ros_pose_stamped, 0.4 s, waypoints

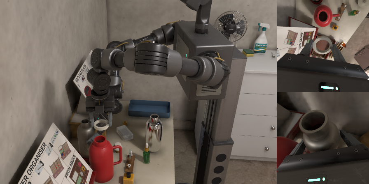R 621 70 1001, 77 28 -57, 34 -94 0, 110. L 535 282 1221, 0 0 -100, -100 9 0, 61. Base. Camera 525 1297 1955, -12 -86 -50, -99 13 1
right_pose: {position: {x: 0.6213, y: 0.0703, z: 1.0013}, orientation: {x: -0.873, y: -0.154, z: -0.455, w: 0.080}}
right_gripper: {position: 0.1100}
left_pose: {position: {x: 0.5352, y: 0.2818, z: 1.2213}, orientation: {x: -0.675, y: 0.738, z: -0.001, w: 0.001}}
left_gripper: {position: 0.0610}
base: {forward: 0.0000, left: 0.0000, turn_left: 0.000}

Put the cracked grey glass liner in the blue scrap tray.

right_pose: {position: {x: 0.6220, y: 0.0704, z: 1.0007}, orientation: {x: -0.874, y: -0.156, z: -0.454, w: 0.081}}
right_gripper: {position: 0.0989}
left_pose: {position: {x: 0.5354, y: 0.2816, z: 1.2209}, orientation: {x: -0.671, y: 0.741, z: 0.002, w: -0.002}}
left_gripper: {position: 0.0551}
base: {forward: 0.0000, left: 0.0000, turn_left: -0.001}
